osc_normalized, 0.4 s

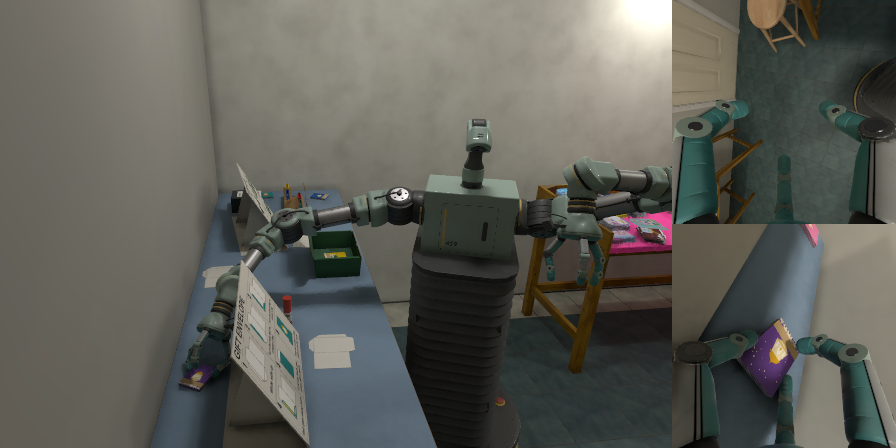R 610 -654 32, 83 -4 -56, 24 -88 41, 57, tips 0 -42 144, 21 12 142, -36 24 145. L 431 239 331, 44 0 -90, -45 -86 -22, 88, tips 0 52 147, 45 -26 147, -45 -26 146. Base. Camera 1538 -51 896, -89 -23 -40, -25 97 0

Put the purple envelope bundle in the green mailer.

[-0.011, -0.003, 0.079, 0.000, 0.000, 0.000, 0.77, 0.000, 0.040, -0.018, -0.045, -0.031, -0.022, 0.055, -0.035, -0.031, 0.000, 0.000, 0.000, 0.000, 0.000, 0.000, -0.24, 0.000, 0.000, 0.000, 0.000, 0.000, 0.000, 0.000, 0.000, 0.000, 0.000, 0.000, 0.000]
